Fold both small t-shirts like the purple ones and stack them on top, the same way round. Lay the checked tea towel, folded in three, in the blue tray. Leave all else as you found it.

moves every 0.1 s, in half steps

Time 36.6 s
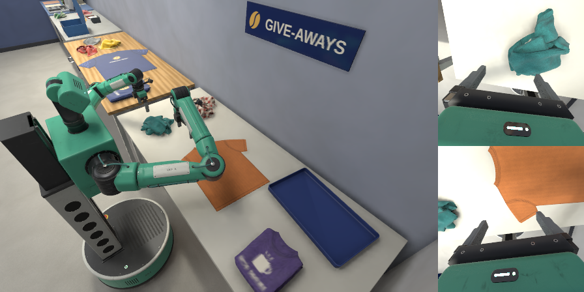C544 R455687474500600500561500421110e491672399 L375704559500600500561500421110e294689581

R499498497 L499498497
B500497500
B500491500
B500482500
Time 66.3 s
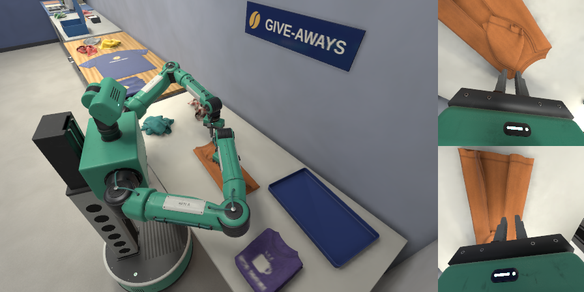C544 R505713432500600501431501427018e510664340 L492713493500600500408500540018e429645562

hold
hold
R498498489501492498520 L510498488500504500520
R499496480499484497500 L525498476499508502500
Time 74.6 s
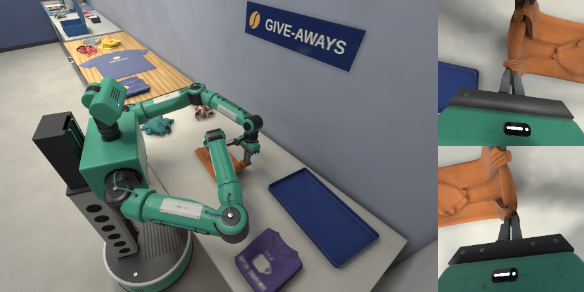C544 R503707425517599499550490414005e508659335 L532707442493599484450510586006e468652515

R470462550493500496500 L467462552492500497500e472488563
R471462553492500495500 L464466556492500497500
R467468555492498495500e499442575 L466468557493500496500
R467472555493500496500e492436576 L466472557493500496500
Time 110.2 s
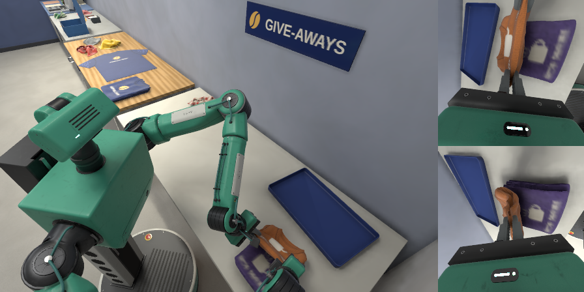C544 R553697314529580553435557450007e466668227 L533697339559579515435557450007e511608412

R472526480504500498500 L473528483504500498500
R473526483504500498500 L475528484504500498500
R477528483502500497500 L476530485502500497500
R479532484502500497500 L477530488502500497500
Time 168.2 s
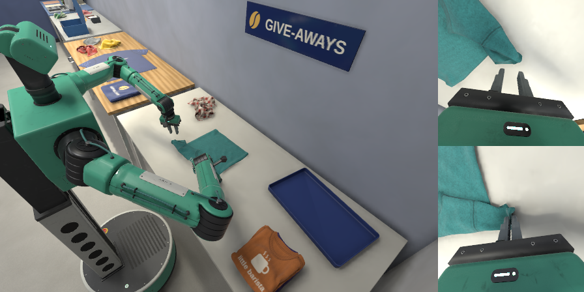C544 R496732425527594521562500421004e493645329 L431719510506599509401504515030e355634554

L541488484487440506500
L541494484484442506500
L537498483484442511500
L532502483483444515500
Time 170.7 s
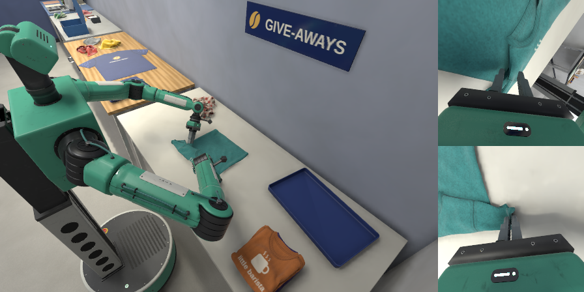C544 R496732425527594521562500421004e493645328 L455729497477575437474433430030e378660534

L492510495479500508500
L495510492484498506500
L495510490
L495506490499500502500
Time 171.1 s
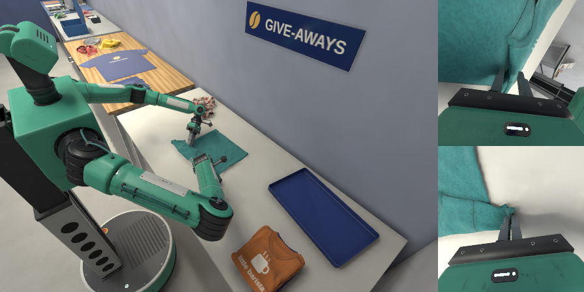C544 R496732425527594521562500421004e493645328 L454731496474565429478424439030e380664531

L493502488
L491498485
L490496482
L490498482
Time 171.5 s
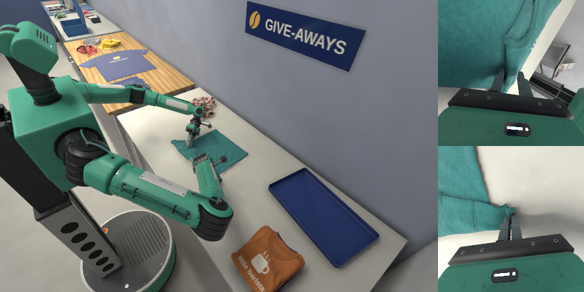C544 R496732425527594521562500421004e493645328 L453732493474565429478424438030e379664531

L491500485
L493500488
L494498494
hold
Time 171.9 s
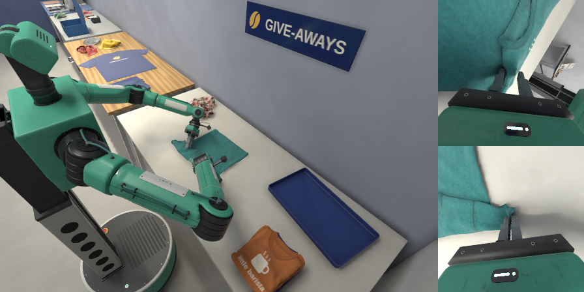C544 R496732425527594521562500421004e493645328 L452732490474565429478424438030e378665532

hold
hold
L498498499498500499470
hold
L497498498
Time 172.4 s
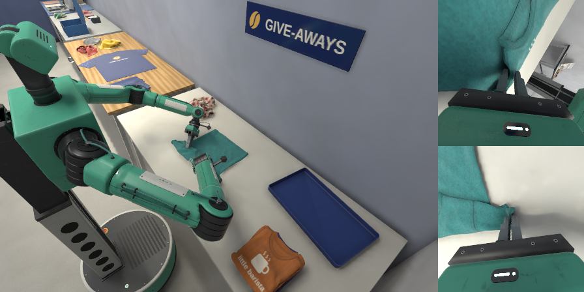C544 R496732425527594521562500421004e493645328 L452732490474565429478424439004e378665532

L497498498
L497500498
hold
hold
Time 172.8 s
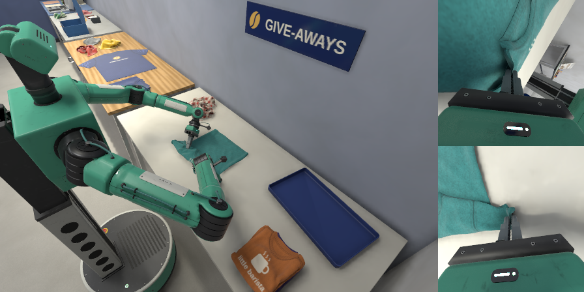C544 R496732425527594521562500421004e493645328 L452732489474565429478424439002e378665532

L498498499
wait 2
L493492500505504496500
L488484500511508490500
L484476499517510485500e484468528
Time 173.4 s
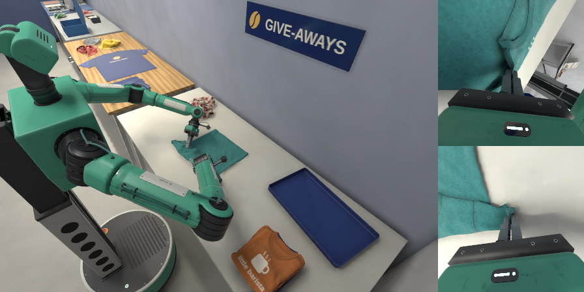C544 R496732425527594521562500421004e493645328 L451731489474569432474427437002e376664533

L481470497522512481500
L482468498524514477500
L483472496523516479500
L482474495525516480500
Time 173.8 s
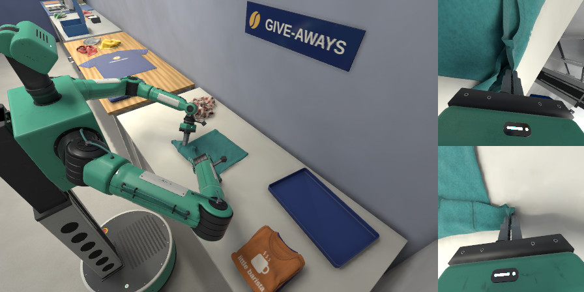C544 R496732425527594521562500421004e493645328 L448725489480582447457444429002e371656541

L481476493528516482500
L480478490527516484500
L483476486527518484500
L480478487527518484500
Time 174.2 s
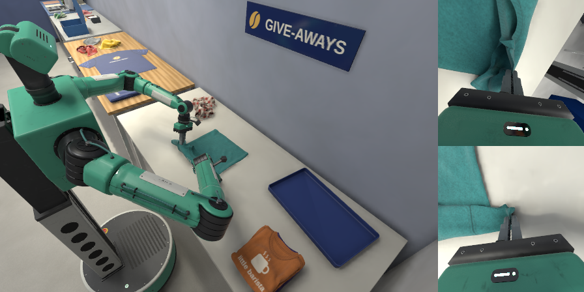C544 R496732425527594521562500421004e493645329 L444720486486593467442466426002e369649544

L479482489526516486500e501466510
L482486491520512487500e503472507
L487490494515510491500
L490494496508506495500
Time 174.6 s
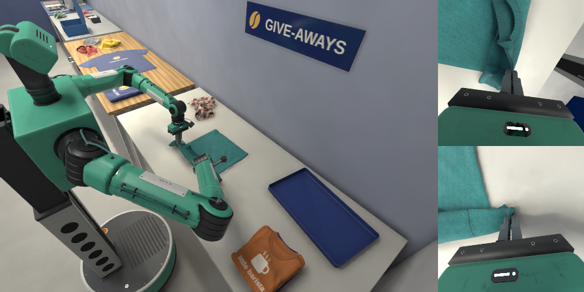C544 R496732425527594521562500421004e493645329 L441717484493598483432483428002e370643546

hold
hold
hold
hold
R498498499498500499522
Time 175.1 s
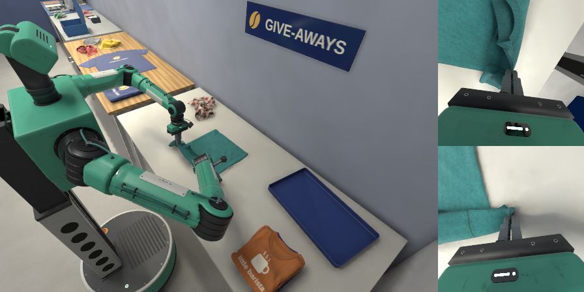C544 R496732425527594521562500421004e493645329 L440717484494599484431484429002e370643546

R498500499
R499502497
R499502497
R502502497 L498498499501500498500
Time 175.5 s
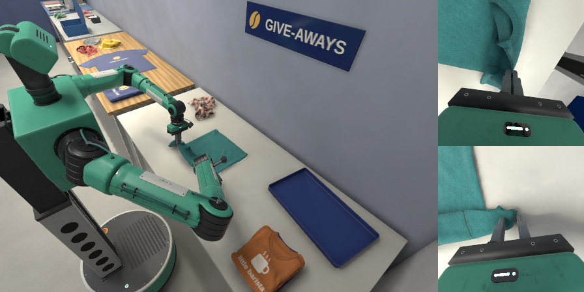C544 R496733425527594521562499421026e493645329 L440717484494599484431484429002e370643546

hold
R498500499
hold
hold
R498494499500500500504
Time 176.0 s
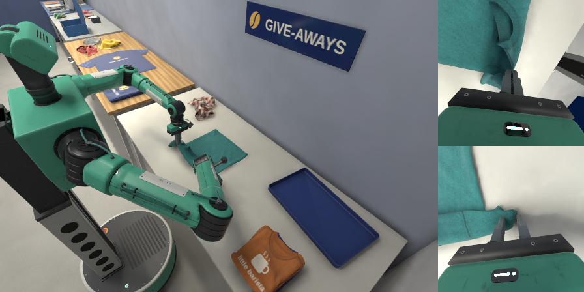C544 R497734425527594521562499421026e493645328 L440717484494599485431485429002e370642546

R502480497498504506500
R507464493495512511500
R510452492491520518500
R510450495489526524500
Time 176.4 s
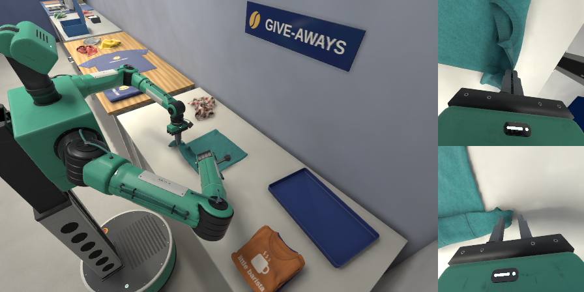C544 R498727423521597515555501416030e493642328 L440717484494599485431485429002e370642546

R508460505488536523500
R502474515484542521500
R500480526482544521500
R500482533482544521500
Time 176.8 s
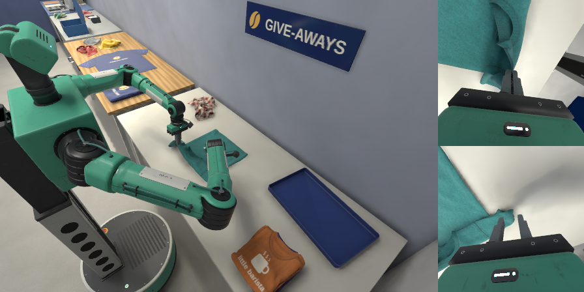C544 R500721426506600501528499404030e496640336 L440717484494599485431485429002e370642546

R497484538482544521500
R493486541483544520500
R492488542484544521500e508506574
R491488544484544521500
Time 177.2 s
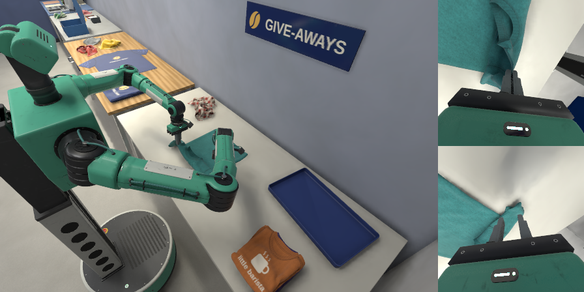C544 R499718435488599488496488401030e498641351 L440717484494599485431485429002e370642546

R488492545481542519500
R486496541479542518500
R485498535473540516500
R485502531467536515500
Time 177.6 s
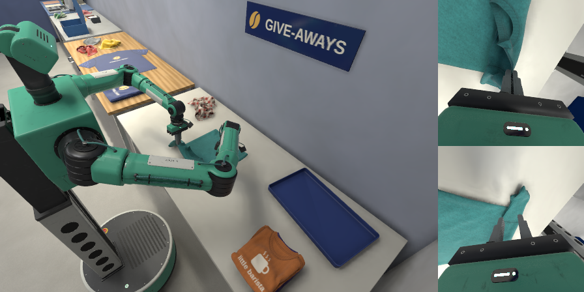C544 R497717444469593479468469410030e498644366 L440717484494599485431485429002e370642546

R482506531465534513500
R480510535465534513500
R477514535465534511500
R476518537464534512500
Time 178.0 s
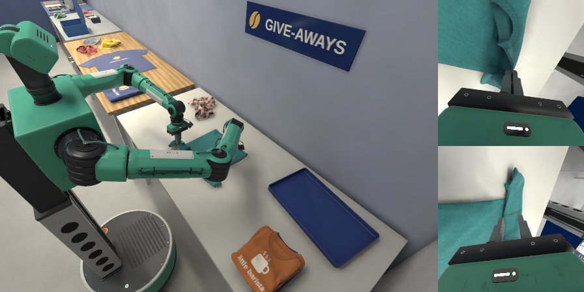C544 R493720451453581466452444433030e494649384 L440717484494599485431485429002e370642546

R475520536465534513500
R474522533466534512500
R478520526473528509500
R483516520480520506500
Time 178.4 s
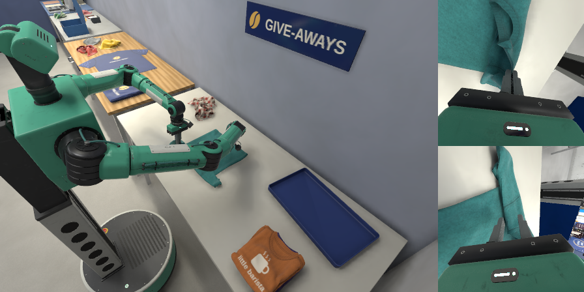C544 R488725459436567461445425462030e486655400 L440717484494599485431485429002e370642546

R489508510491510504500 L498498499
hold
hold
hold
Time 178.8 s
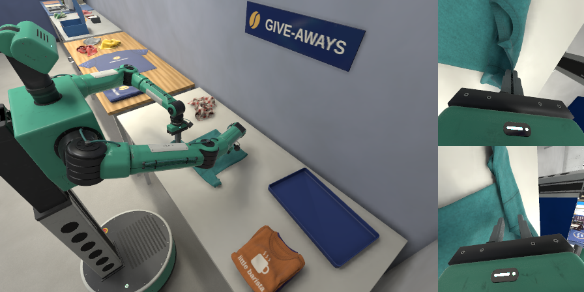C544 R487726460433564461445423468030e484657404 L440717484494599485431485429002e370642546

R497504493
R494510491
R490516486
R489520484
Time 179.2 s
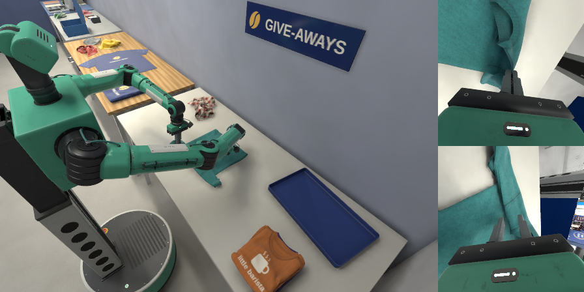C544 R487728459434564461445423468030e484658402 L440717484494599484431485429002e370642546

R488520485
R489518488
R488510492
R487504494
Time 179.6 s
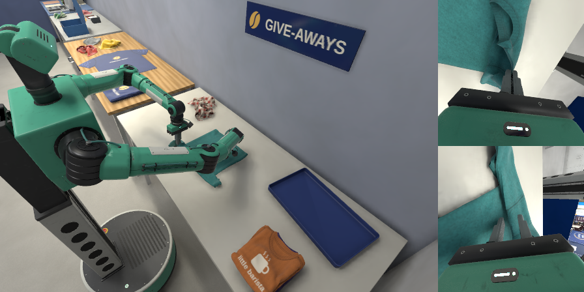C544 R484732457434564461445423467030e484660400 L440717484494599485431485429002e370642546

R485498493
R482498491
R480498490
R480498487
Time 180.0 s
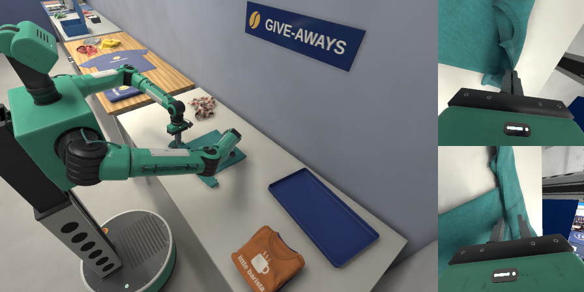C544 R481732455434564461445423467030e486661396 L440717484494599485431485429002e370642546

R483498489
R489498491
R494498494
hold
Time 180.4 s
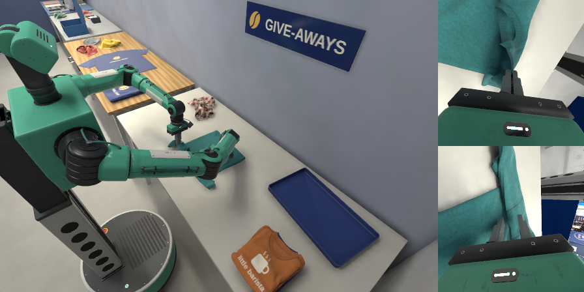C544 R479732454434564461445423467030e487661393 L440717484494599485431485429002e370642546

hold
hold
L500492500
R497496498 L501486503
R497494498 L501478503
